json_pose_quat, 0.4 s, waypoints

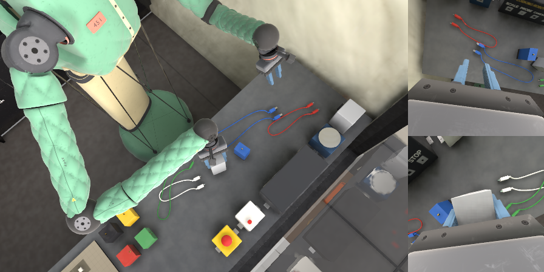R 643 -215 128, 26 -22 -94, -66 -75 0, 60. L 721 164 240, 32 -11 -94, -34 -94 0, 33. Base. Camera 825 -440 1336, -22 24 -95, 89 44 -9
{"right": {"position": [0.643, -0.215, 0.128], "rotation": [0.061, 0.922, -0.346, 0.161], "gripper": 0.060}, "left": {"position": [0.721, 0.164, 0.240], "rotation": [0.028, 0.970, -0.170, 0.170], "gripper": 0.033}, "base": [0.000, 0.000, 0.000]}

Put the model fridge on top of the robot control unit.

{"right": {"position": [0.643, -0.215, 0.134], "rotation": [0.062, 0.922, -0.346, 0.165], "gripper": 0.050}, "left": {"position": [0.721, 0.164, 0.241]}}
